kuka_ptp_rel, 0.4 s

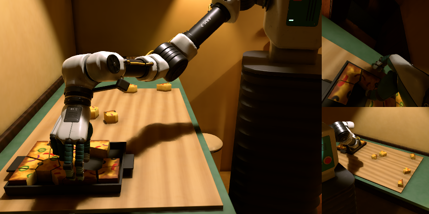R joints 31 37 69 49 -70 -28, 551 -487 73, 0 -1 -100, 97 24 0, 60, tips 15 9 125, 24 84 126, 6 84 125, -10 40 63, -21 39 58. Torso joints 422. Base. Camera 1060 -158 439, -90 -25 -36, -27 96 1

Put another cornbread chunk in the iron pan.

PTP_REL {A1 -4.64, A2 8.57, A3 2.16, A4 4.59, A5 2.68, A6 7.89}
GRIP(59.7)
SET_ring({ring_x 0.0, ring_y -0.1, ring_z 2.4})
SET_little({little_x -0.3, little_y -0.5, little_z 1.0})
